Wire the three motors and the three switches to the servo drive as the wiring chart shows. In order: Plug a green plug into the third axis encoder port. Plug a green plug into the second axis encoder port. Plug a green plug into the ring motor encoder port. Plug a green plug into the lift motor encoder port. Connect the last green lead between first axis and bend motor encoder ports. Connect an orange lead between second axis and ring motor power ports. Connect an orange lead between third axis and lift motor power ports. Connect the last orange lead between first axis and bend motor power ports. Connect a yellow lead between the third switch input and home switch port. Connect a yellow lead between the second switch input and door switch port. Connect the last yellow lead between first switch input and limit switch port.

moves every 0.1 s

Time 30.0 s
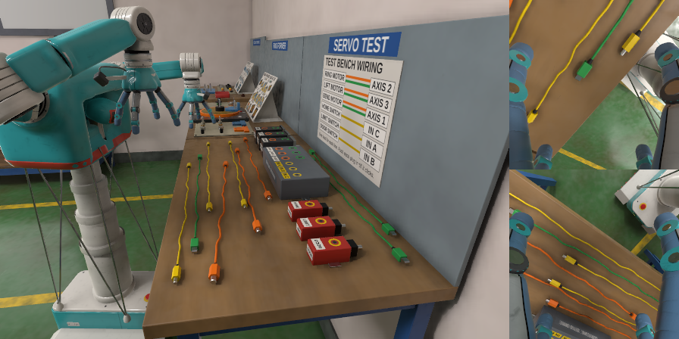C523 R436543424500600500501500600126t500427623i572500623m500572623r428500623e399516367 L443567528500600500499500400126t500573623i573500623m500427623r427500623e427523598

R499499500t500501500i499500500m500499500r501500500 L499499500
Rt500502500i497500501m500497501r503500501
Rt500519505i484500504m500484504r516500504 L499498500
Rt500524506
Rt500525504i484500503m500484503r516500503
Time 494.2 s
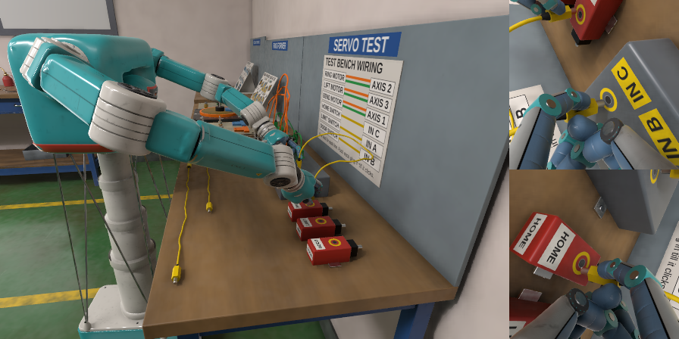C523 R537591419544564563585447495000t500526579i514500625m500516625r515500592e453525359 L531584456559561447420554473000t500474578i514500623m500483623r514500592e460537543

R498501502506500496500 L499501500498500497500
R497500502506500497500 L500501500498500498500
R498500501505500497500 L500501500499500498500
R498500501504500497500 L499500500499500498500
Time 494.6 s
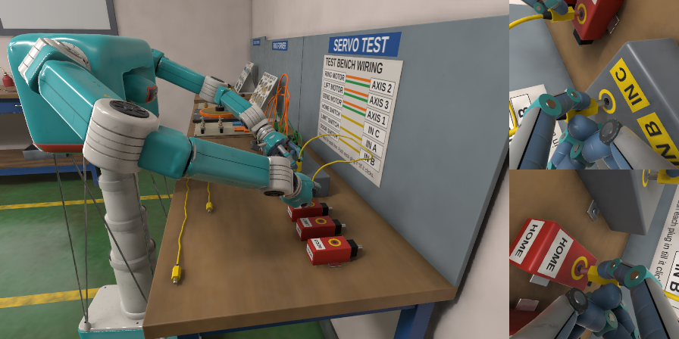C523 R536592419547557568582443491000t500526579i514500625m500516625r516500592e450532358 L531585456561558445422556472000t500474578i514500623m500483623r514500592e460540544

R498499501503500498500 L499500500
hold
R499499500
hold
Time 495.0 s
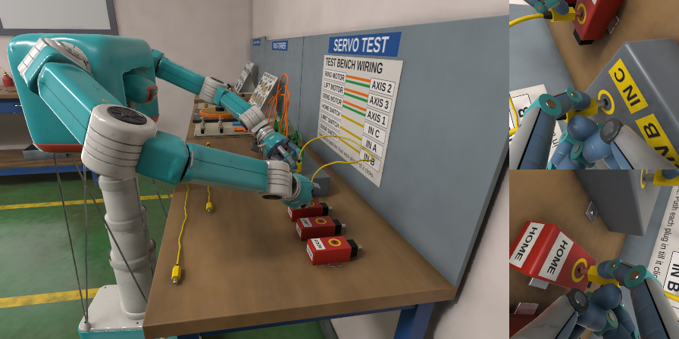C523 R536592420547555569581443490000t500526579i514500625m500516625r515500592e449534358 L532586456561557445422556472000t500474579i514500623m500483623r515500592e459541544

hold
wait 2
R500499499
hold
hold
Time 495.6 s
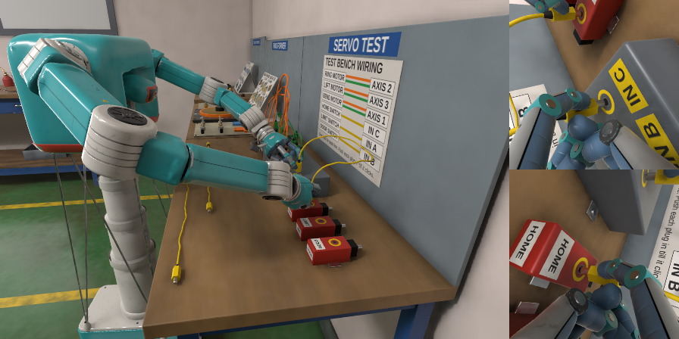C523 R536592419547555569581443490000t500526579i514500625m500516625r516500592e449534358 L532586456561557445422556472000t500474578i514500623m500483623r515500592e459541544

R499498500
R499499500
R499500500
R499500500
R499499500
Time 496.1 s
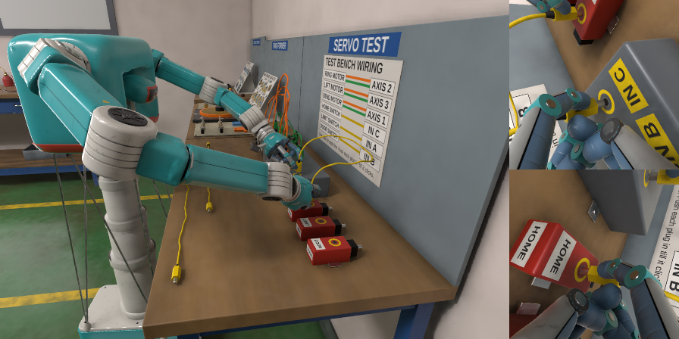C523 R536593419547555569581443490000t500526579i514500625m500516625r515500592e449535358 L532586456561557445422556472000t500474579i514500623m500483623r515500592e459541544

R499499500
R498500500
hold
hold
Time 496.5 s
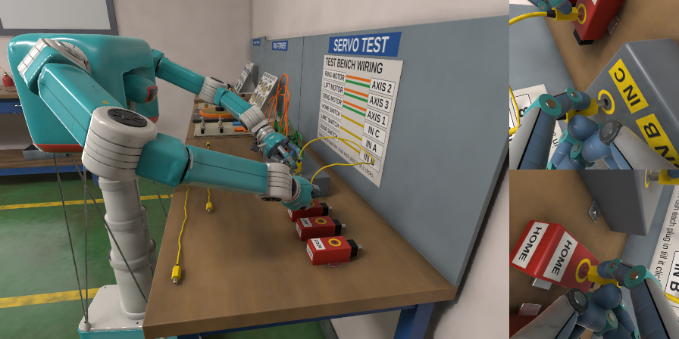C523 R536593419548555569581443489000t500526579i513500625m500516625r516500592e449535358 L532586456561557445422556472000t500474578i514500623m500483623r514500592e459541544

R498500499
hold
hold
R499500499
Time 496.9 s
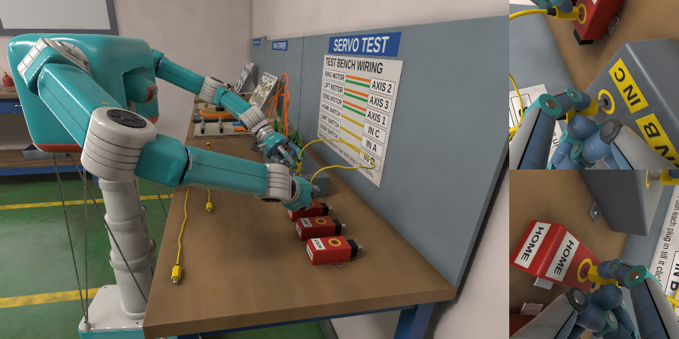C523 R536593419548555569581443489000t500526579i514500625m500516625r516500592e449535358 L532586456561557445422556472000t500474579i514500623m500483623r515500592e459541544

hold
R498501499 L499498500
hold
hold
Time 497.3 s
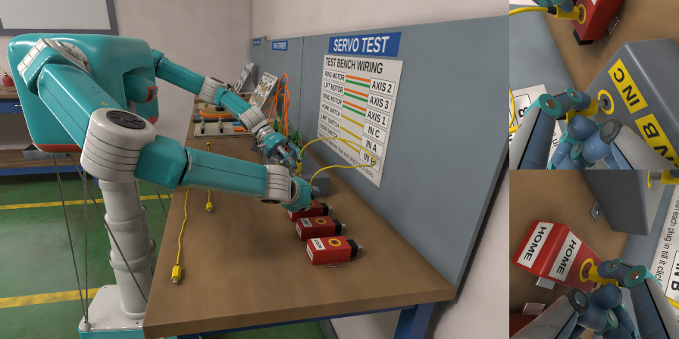C523 R536594419548555569581443489000t500526579i514500625m500516625r515500592e448536358 L531586456561557445422556472000t500474578i514500623m500483623r514500592e459541544

R499501500
hold
R499502500
hold
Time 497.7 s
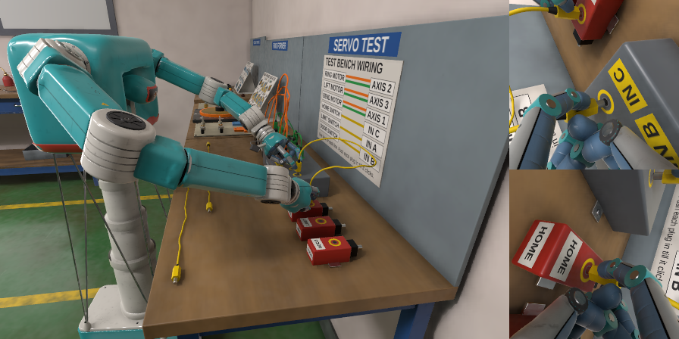C523 R536594419548554569581442489000t500526579i514500625m500516625r516500592e448536358 L531586456561557445422556472000t500474578i514500623m500483623r515500592e459541544

R499501500
hold
hold
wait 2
L499499500
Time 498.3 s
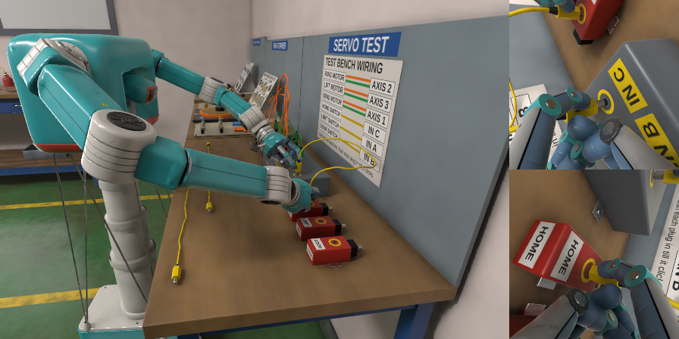C523 R536594419548554569581442489000t500526579i514500625m500516625r515500592e448536358 L531586456561557445422556472000t500474578i514500623m500483623r514500592e459541544

hold
L499499499
L499499499
hold
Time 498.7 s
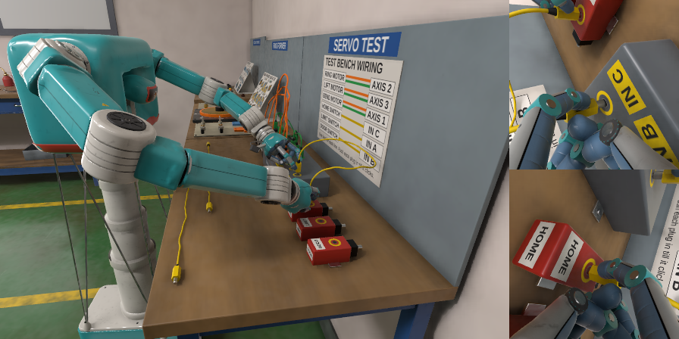C523 R536594419548554569581442489000t500526579i514500625m500516625r516500592e448536358 L531586456561557445422556472000t500474578i514500623m500483623r515500592e459541544

L500499500
L500499500e502498501
L499499500
L499499500
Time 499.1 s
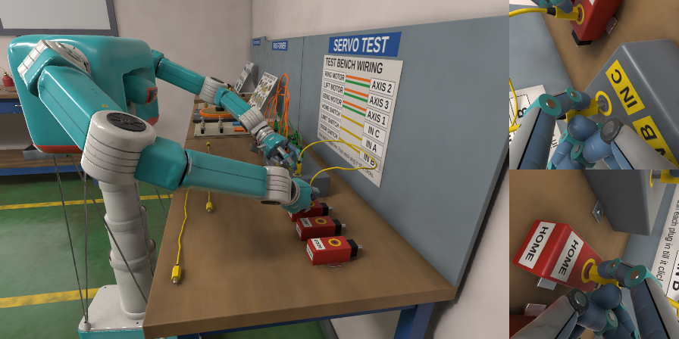C523 R536594419548554569581442489000t500526579i514500625m500516625r515500592e448537358 L531587456561557445422556472000t500474579i514500623m500483623r515500592e460541544

L499500500
hold
L499500501
L499500501
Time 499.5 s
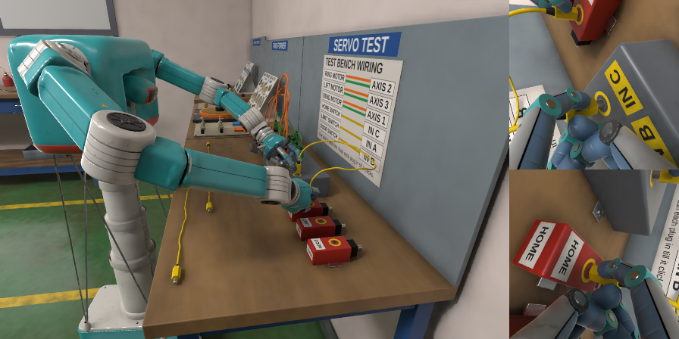C523 R536594419548554569581442489000t500526579i514500625m500516625r516500592e448536358 L531587456561557445422556472000t500474578i514500623m500483623r514500592e459541544

L499500501
L499500501
L499501501500500500500
hold
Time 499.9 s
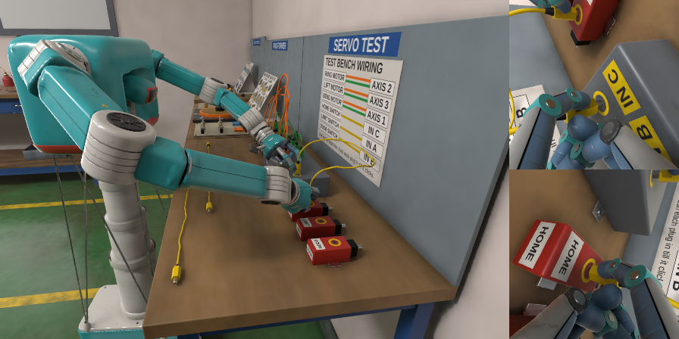C523 R536594419548554569581442489000t500526579i514500625m500516625r516500592e448536358 L531587456561557445422556472000t500474579i514500623m500483623r515500592e459541545

L500501501
L500501501
L499501501
L499502501
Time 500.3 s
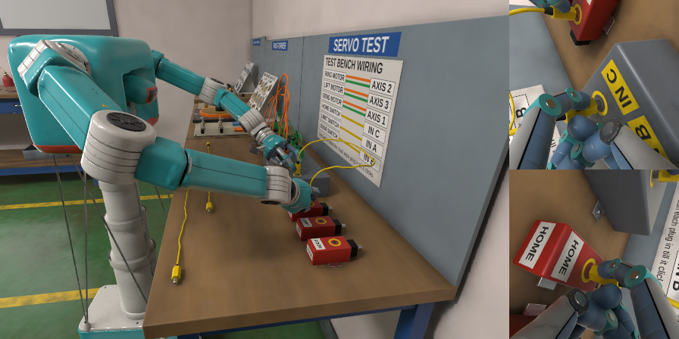C523 R536594419548554569581442489000t500526579i514500625m500516625r515500592e448536358 L531587456561557445422556472000t500474578i514500623m500483622r514500592e459542545

L499502501
hold
L500501501
L500502501
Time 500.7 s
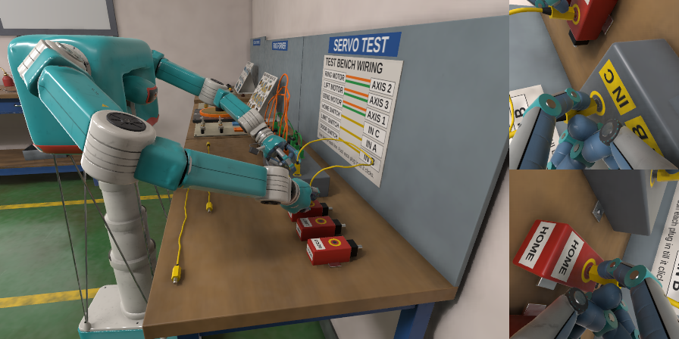C523 R536594419548554569581442489000t500526579i514500625m500516625r516500592e448536358 L531588456561557445422556472000t500474578i514500623m500483622r515500592e459542545

hold
R500499500500500500500 L500499500500500500500
hold
hold
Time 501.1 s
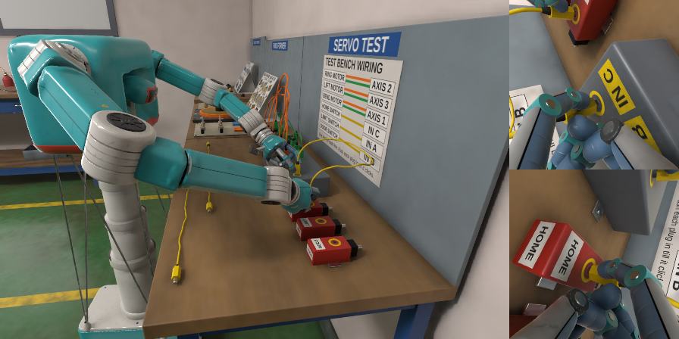C523 R536594419548554569581442489000t500526579i514500625m500516625r515500592e448537358 L531588456561556444422556472000t500474579i514500623m500484622r515500592e459542545

hold
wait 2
Li505500499m500495499
Li506500499m500494499
Li506500499m500494499
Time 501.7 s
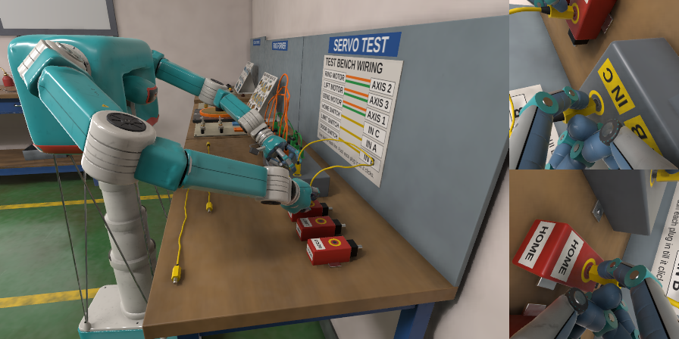C523 R536594419548554569581442489000t500526579i514500625m500516625r516500592e448537358 L531588456561557445422556472000t500474578i517500622m500481621r515500592e459542545

Li506500499m500493500
Li509500501m500493501
Li507500501m500496501
Lm500498501
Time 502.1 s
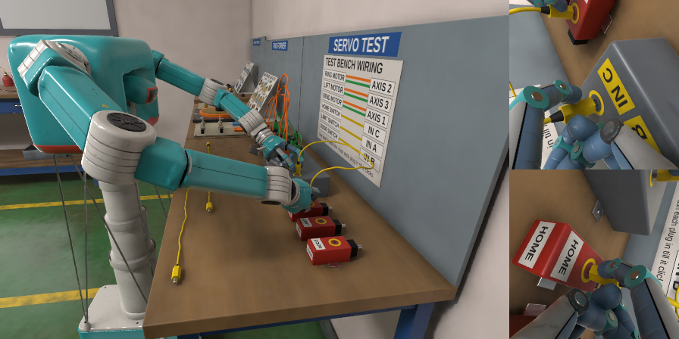C523 R536594419548554569581442489000t500526579i514500625m500516625r515500592e448537358 L531588456561557445422556472000t500474579i524500622m500474622r515500592e459542545

Lm500500501
Lm500500501
hold
L499498500t500503506
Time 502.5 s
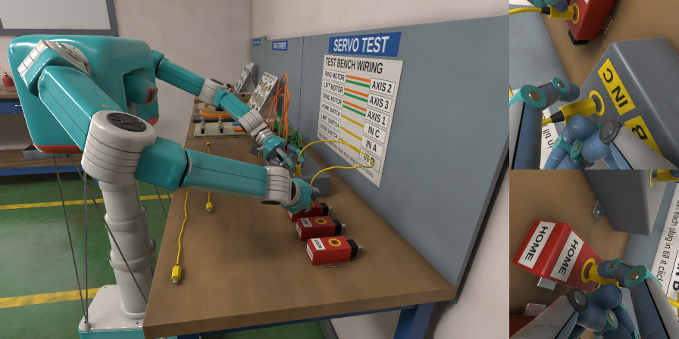C523 R536594419548554569581442489000t500526579i514500625m500516625r516500592e448537358 L531588456561557445422556472000t500474578i527500623m500473623r514500592e459542545

hold
Ri505500500m500503499 Lt500503507
Ri506500499m500506499 Lt500502507
Ri506500499m500506499 Lt500502507
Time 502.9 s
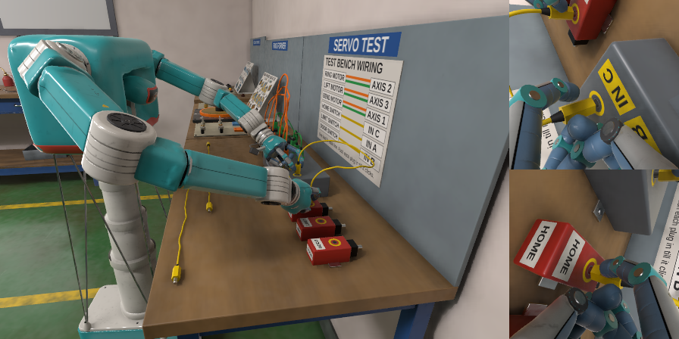C523 R536595419548555569581443489000t500526579i517500624m500519624r516500592e448537358 L531588456561557445422556472000t500474578i527500623m500473623r515500592e459542545

Ri507500499m500508500
Ri508500500
Rt500497506
hold
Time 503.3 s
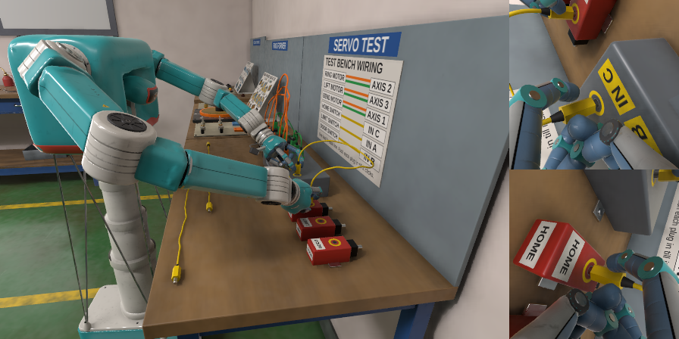C523 R536595419548555569581443489000t500526578i525500624m500526624r516500592e448537358 L531588456561557445422556472000t500474578i527500623m500473623r514500592e459542545

Rt500497507i502500500
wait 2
R499496500 L499495500
R499493500 L499492499
R499491500499500500500 L500490499501500500500
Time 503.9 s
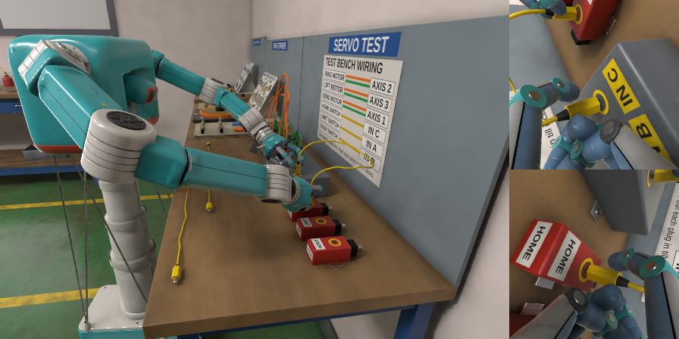C523 R536593419548555569581443489000t500526578i526500624m500526624r516500592e448536357 L531587456561557445422556472000t500474579i527500623m500473623r515500592e459542545

R500490501498500501500m500501499 L500488499502500501500
R501490502496500502500 L500488499503500502500
R502490503494500503500t500498507 L501488499504500503500
R502491502494500503500 L501490500505500503500
